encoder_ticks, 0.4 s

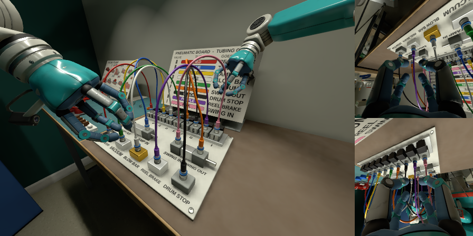R joints 85 36 -79 42 135 -91 -143, 558 -150 174, -32 56 -77, -88 12 45, 32, tips 0 -23 123, 22 0 123, 0 23 123, -23 0 123. L joints 48 58 -46 131 77 -64 -45, 371 110 141, 16 -60 -78, 54 72 -44, 32, tips 0 23 123, 22 0 123, 0 -23 123, -23 0 123. Torso joints 487. Base. Head 0 25. Camera 169 0 251, 91 0 -43, 0 -100 0
3017,2455,1147,2525,3584,1013,416,32,0,-23,123,22,0,123,0,23,123,-23,0,123,2594,2707,1519,3537,2923,1325,1538,32,0,23,123,22,0,123,0,-23,123,-23,0,123,487,0,0,2048,2047,2334

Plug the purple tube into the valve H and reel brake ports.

3048,2705,1113,2915,3601,1187,651,32,0,-22,124,22,0,123,0,22,123,-23,0,123,2623,2767,1609,3478,3147,1284,1341,32,0,22,123,22,0,123,0,-23,123,-24,0,123,487,0,0,2048,2047,2333
